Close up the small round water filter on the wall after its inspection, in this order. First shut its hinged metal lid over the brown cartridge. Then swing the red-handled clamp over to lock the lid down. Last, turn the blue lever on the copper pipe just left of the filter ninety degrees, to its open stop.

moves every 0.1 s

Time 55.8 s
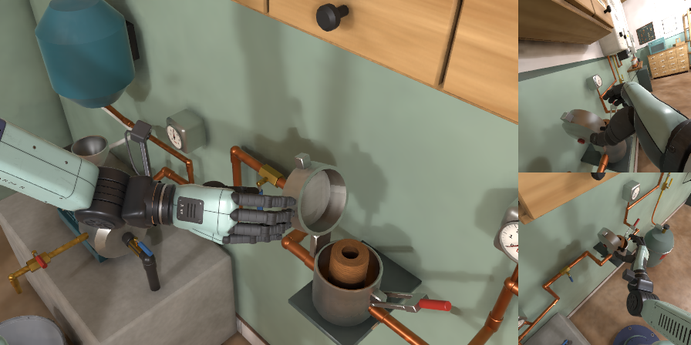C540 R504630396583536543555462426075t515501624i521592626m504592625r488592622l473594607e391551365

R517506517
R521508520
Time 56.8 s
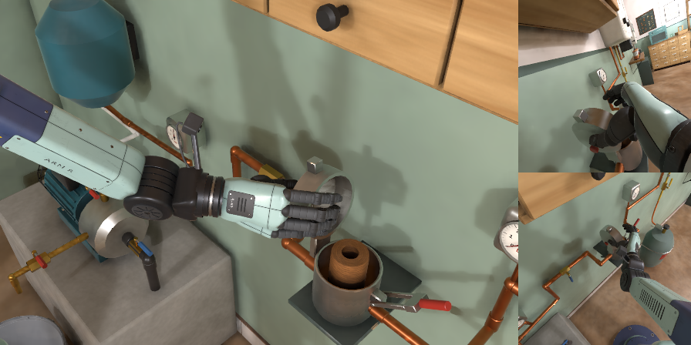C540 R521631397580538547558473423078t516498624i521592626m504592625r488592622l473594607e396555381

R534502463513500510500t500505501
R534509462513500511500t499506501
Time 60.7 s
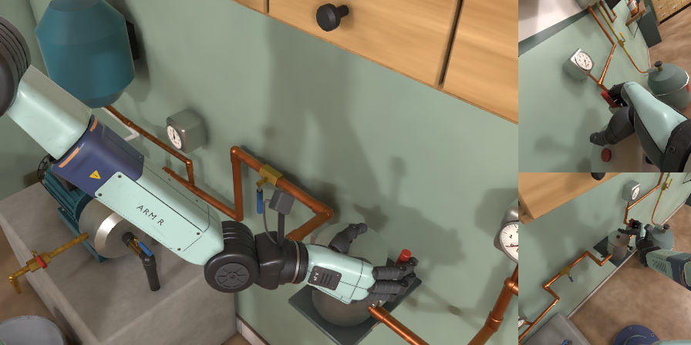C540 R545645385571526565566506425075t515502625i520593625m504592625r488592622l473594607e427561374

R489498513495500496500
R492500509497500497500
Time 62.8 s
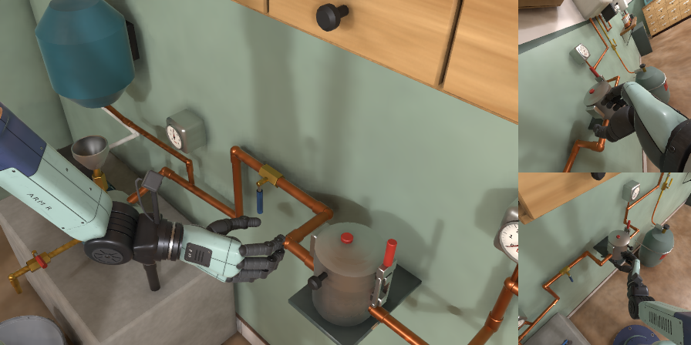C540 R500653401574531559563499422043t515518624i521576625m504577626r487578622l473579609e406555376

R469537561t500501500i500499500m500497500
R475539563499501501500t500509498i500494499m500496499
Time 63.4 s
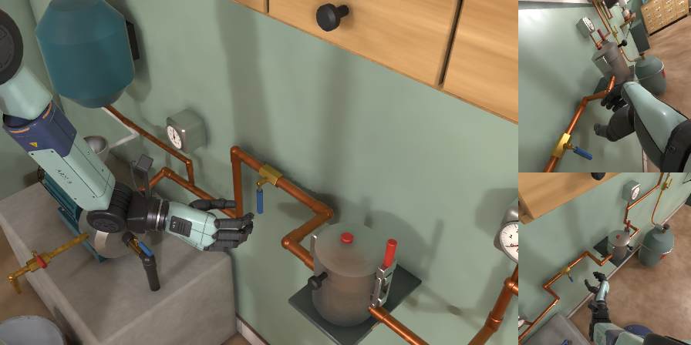C540 R490675435575533557561498421039t515520624i521574625m504575625r488575622l472577609e410572408

R511542558
R516539551
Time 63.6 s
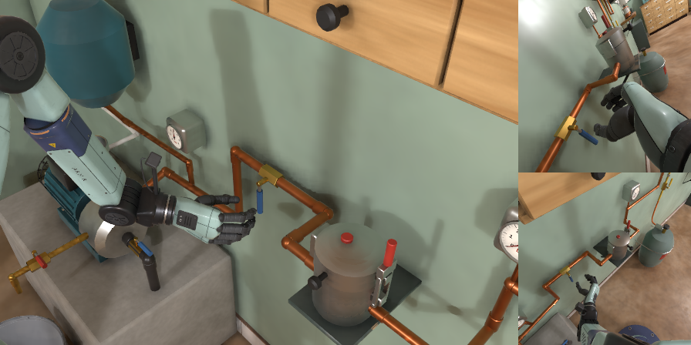C540 R491683446576533556560497420039t515520625i521574625m504574625r488575622l472577609e412580417

R520532541500500501500
R519525531
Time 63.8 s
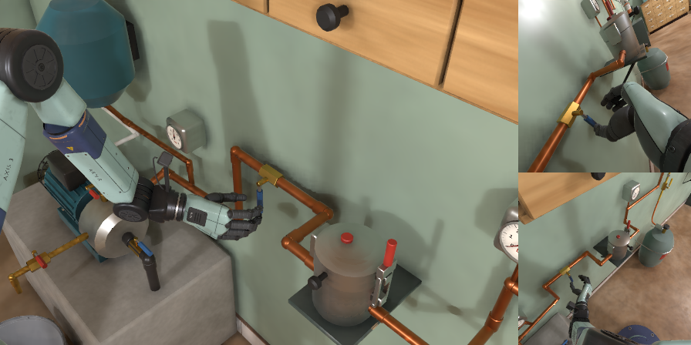C540 R495689454576533556560497420039t515520625i521574625m504574625r488575622l472577609e414588423

R516516520
R511510513
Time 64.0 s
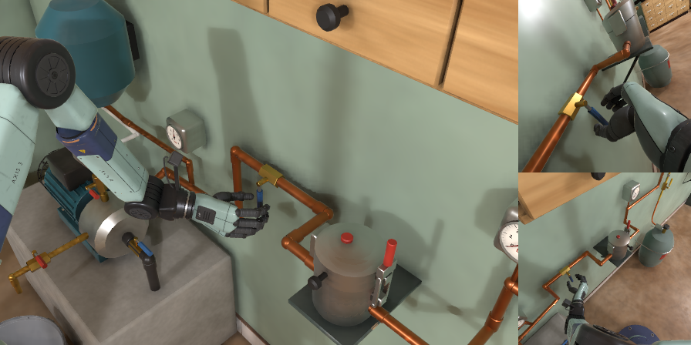C540 R498693459576534556560497420039t515520625i521574625m504574625r488575622l472577609e417592425

R506504506
hold
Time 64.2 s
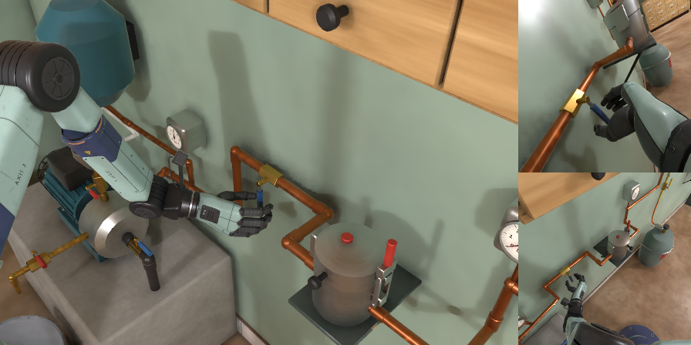C540 R500694460576534556560497420039t515520625i521574625m504574625r488575622l472577609e417594426

hold
R500500500
hold
R501501500
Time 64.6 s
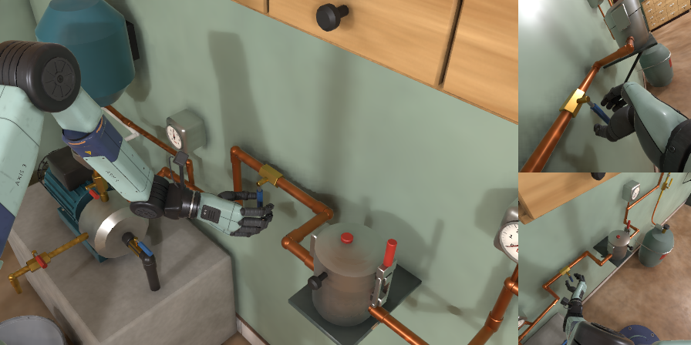C540 R500694460576534556560497420039t515520625i521574625m504574625r488575622l472577609e417593426

R505501499
R509501497499500500500
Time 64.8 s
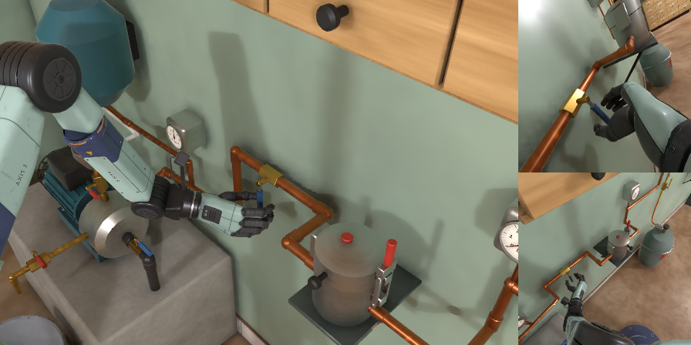C540 R501694460576534556560497420039t515520625i521574625m504574625r488575622l472577609e418594426

R512501493498500498500
R513500489496501496500
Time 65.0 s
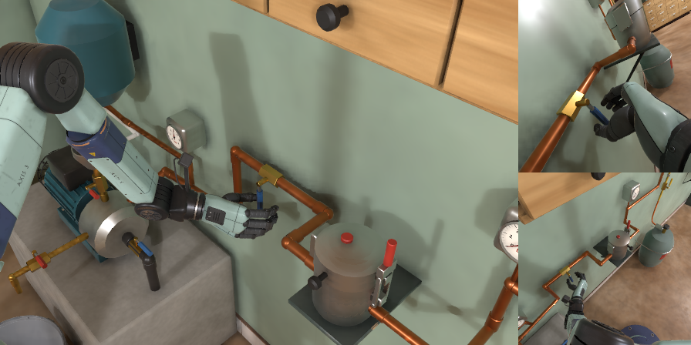C540 R502694459576534556560496420039t515520625i521574625m504574625r488575622l472577609e419594426

R515498485494501493500
R516495482493501491500
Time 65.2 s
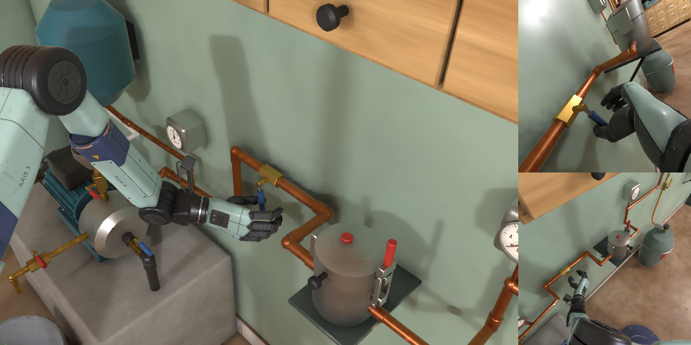C540 R506694456578532554559490420042t514517625i521574625m504574625r488575622l472577609e419596427

R517492481492501490500
R516488482492501490500t501504499
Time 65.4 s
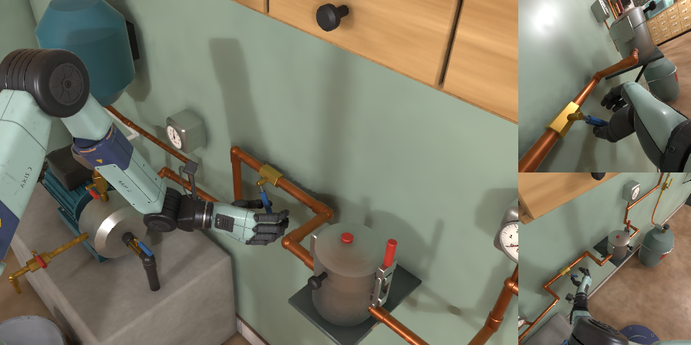C540 R509692453580530552558482421043t514516625i521574625m504574625r488575622l472577609e419597428

R514483484492501490500
R512480486492501490500t501505499
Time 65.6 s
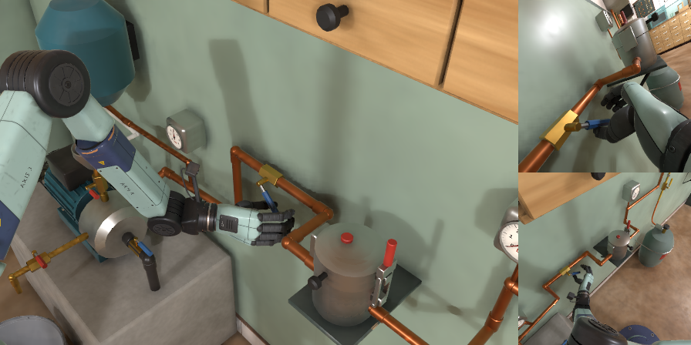C540 R511689450582528550556474422042t514517624i521574625m504574625r488575622l472577609e419598428

R509479489493500491500t501506499
R506481492494500492500t501506500
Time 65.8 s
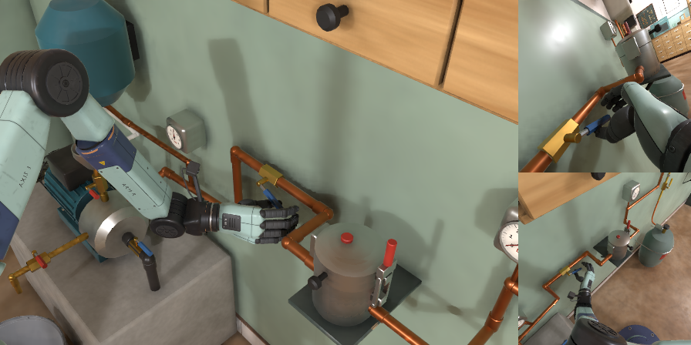C540 R513686448583526549555469423042t514517624i521574625m504574625r488575622l472577609e419598428

R504484494496500494500
R502487497497501495500t502505500
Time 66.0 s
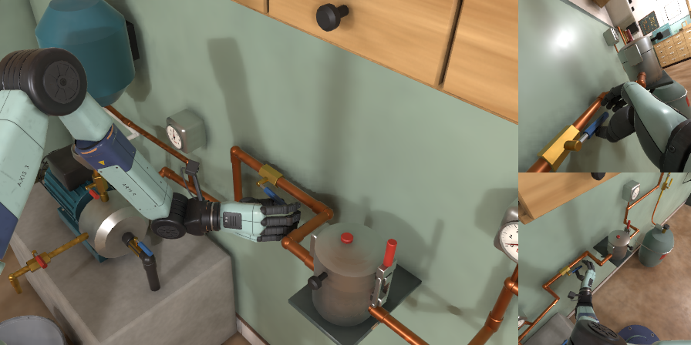C540 R514683447585524547553463424040t514519624i521574625m504574625r488575622l472577609e418598428

R502489498498500496500t502505500
R501492500498500497500
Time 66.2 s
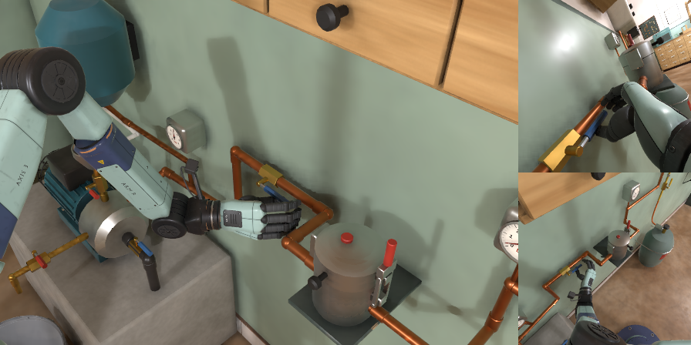C540 R514681446585523547552460424039t514520624i521574625m504574625r488575622l472577609e418597428

R501495500t503504500
hold
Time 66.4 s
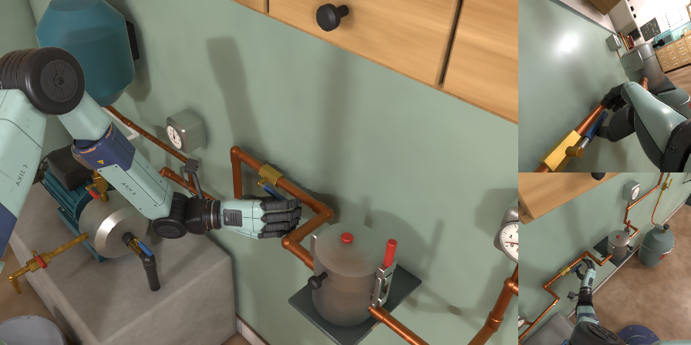C540 R514680446586522547552459425040t512519624i521574625m504574625r488575622l472577609e417597428

hold
Rt506505500
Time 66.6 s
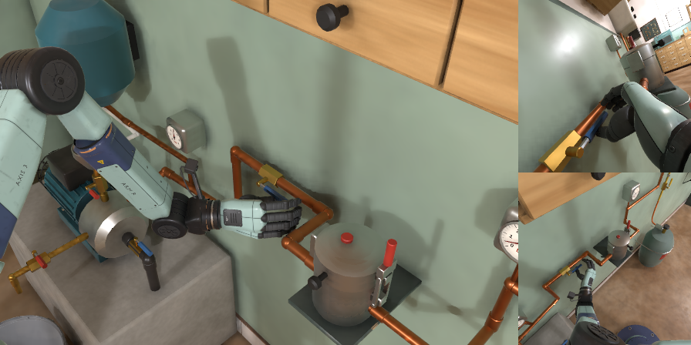C540 R514680446586522547552459425040t512519624i521574625m504574625r488575622l472577609e417597428

hold
R500499499t507498500i500507500m500506500r500506500l500507500
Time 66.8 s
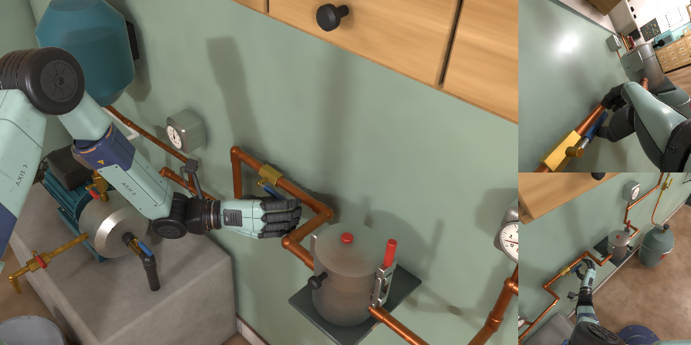C540 R514680446586522547552459425040t512519624i521574625m504575625r488575622l472577609e417598428

R496502497t507484500i500519500m500518500r500516500l501514499
R489505494t508470499i500529500m500525501r500525501l500522495
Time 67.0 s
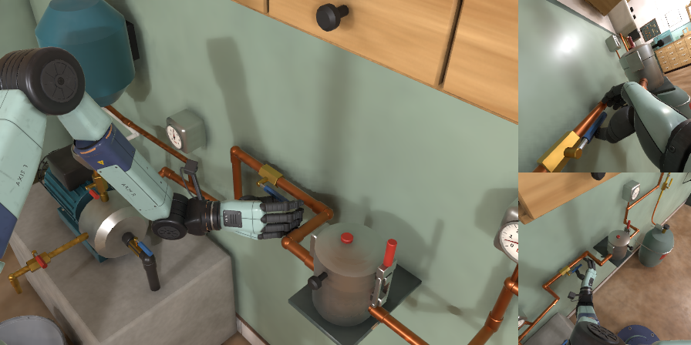C540 R513680446586522547551459425061t516510625i521587626m504586625r488586622l473588609e417598429

R475506488500500504500t508468497i500524499m500525500r500522500l500518494
R464503482500500507500t501478495l499512495
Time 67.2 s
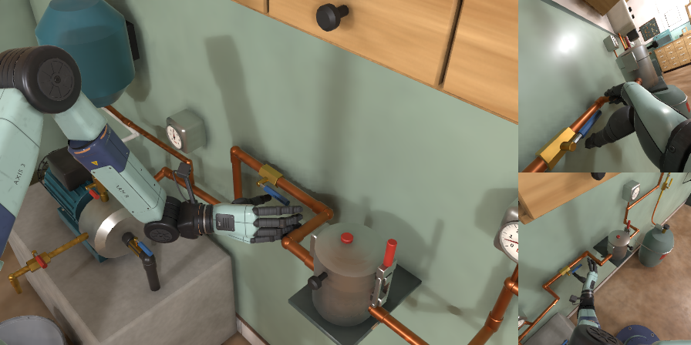C540 R508681443585524547552460425096t521487623i521604625m504602626r488601622l472600605e416597429

R457496477500499511500t496495498r500508499l499507497
R456490476500499513500t495503501e483456471
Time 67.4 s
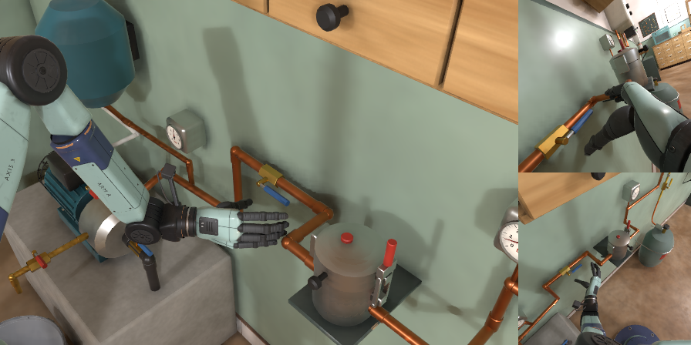C540 R500681439583529547556464425096t518484621i521605624m504606625r488605622l472603603e413591426

R459484476501499513500l500502499
R465483480500499510500t498502501
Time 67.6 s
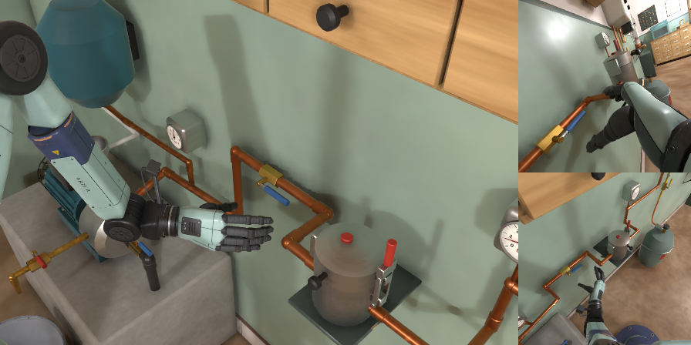C540 R493678435580536548559469425096t516488623i521605624m504606625r488607622l472605602e410583420

R474486485500499507500
R484490490
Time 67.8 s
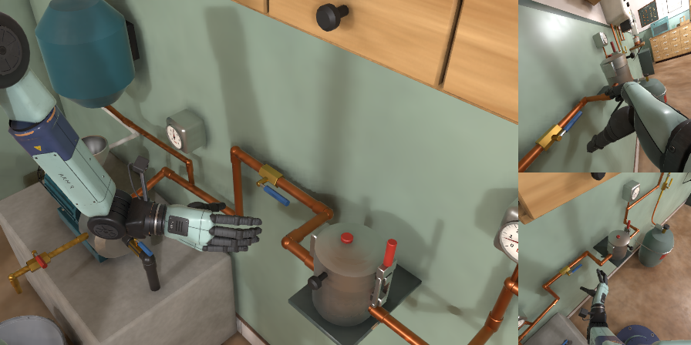C540 R488676433578539549560472425096t515488623i521605624m504606625r488607622l472605602e407577414

R492495495
hold
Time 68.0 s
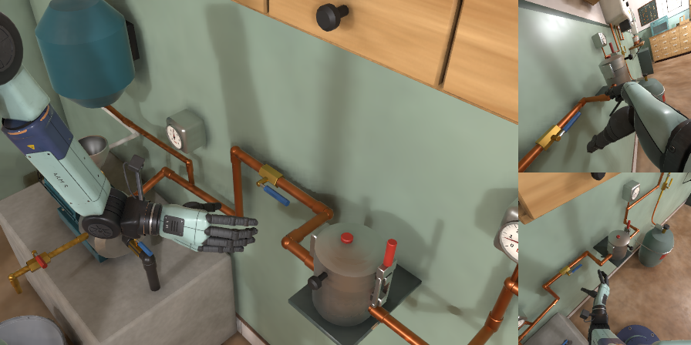C540 R487675432578539549560472425096t515487623i521605624m504606625r488607622l472605602e406575412

hold
hold
